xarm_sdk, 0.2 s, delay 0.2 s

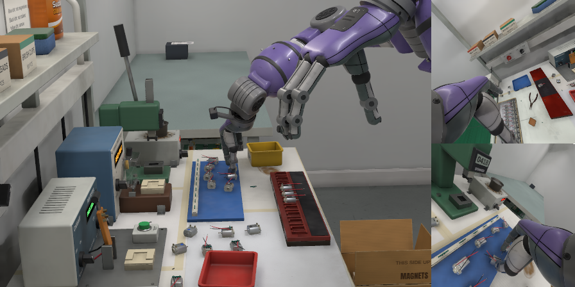R 377 -546 52, 0 0 -100, -8 -100 0, 12, tips 15 28 124, 15 66 125, 7 43 74, -10 40 66. L 534 264 370, 0 0 -100, -100 0 0, 96, tips 15 12 123, 21 -106 124, 4 -106 125, -13 -107 122. Base. Camera 903 948 570, -30 -91 -28, -95 32 -3
right.set_servo_cartesian([377.1, -546.1, 51.9, 180.0, 0.1, -4.4])
right.set_gripper_position(108)
right.move_thumb(14.8, 27.6, 123.8)
right.move_index(15.4, 66.5, 125.1)
right.move_middle(6.5, 43.0, 74.1)
right.move_ring(-9.9, 40.2, 65.9)
left.set_servo_cartesian([534.0, 263.6, 370.2, -179.9, -0.1, -90.0])
left.set_gripper_position(850)
left.move_thumb(15.0, 12.0, 123.1)
left.move_index(21.1, -105.7, 124.2)
left.move_middle(4.0, -106.2, 125.3)
left.move_ring(-12.6, -106.9, 121.5)
base.move(0.0, 0.0, 0.0)

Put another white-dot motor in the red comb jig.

right.set_servo_cartesian([377.1, -545.0, 45.4, 180.0, 0.0, -3.1])
right.set_gripper_position(106)
right.move_thumb(14.7, 27.4, 123.8)
right.move_index(15.3, 66.2, 125.0)
right.move_middle(6.5, 43.1, 74.3)
right.move_ring(-9.9, 40.6, 65.6)
base.move(0.1, 0.1, 0.0)
